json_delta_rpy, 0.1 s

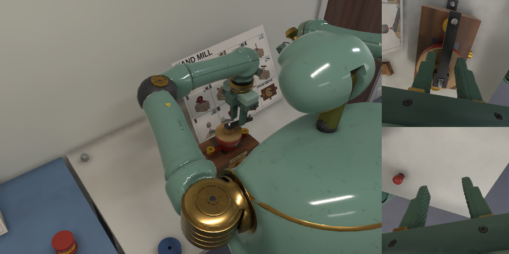R 451 -301 993, 0 0 -100, 68 -73 0, 46. L 455 -69 969, 0 0 -100, -99 -14 0, 28. Base. Camera -238 424 1731, 66 -31 -69, -45 -89 -2

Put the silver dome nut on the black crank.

{"left": {"position": {"x": 5.0, "y": 11.6, "z": 10.9}, "rotation": {"roll": -0.5, "pitch": -0.1, "yaw": 1.2}}}
